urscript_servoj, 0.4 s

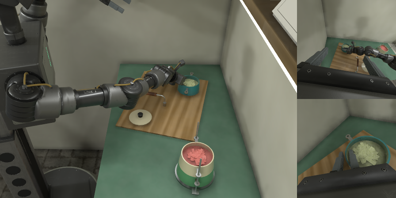R joints 72 -10 -83 36 -23 -13 -96, 772 148 65, 64 53 -55, 57 -81 -12, 18. L joints 161 -7 129 131 73 0 -42, 509 293 436, 76 -40 -51, -46 -89 1, 110. Torso joints 706. Base. Camera 280 -1035 947, 19 75 -63, 97 -26 -1
servoj([1.2585, -0.1782, -1.4468, 0.6262, -0.3953, -0.2298, -1.6683]) # right
rq_move(213) # right
servoj([2.8181, -0.1151, 2.2501, 2.2802, 1.2721, -0.0018, -0.7257]) # left
rq_move(0) # left
set_torso([0.706])
set_base([0.000, 0.000, 0.0000])

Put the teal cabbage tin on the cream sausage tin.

servoj([1.2609, -0.1834, -1.4432, 0.6124, -0.4037, -0.2202, -1.6657]) # right
rq_move(255) # right
set_base([0.000, 0.000, -0.0001])
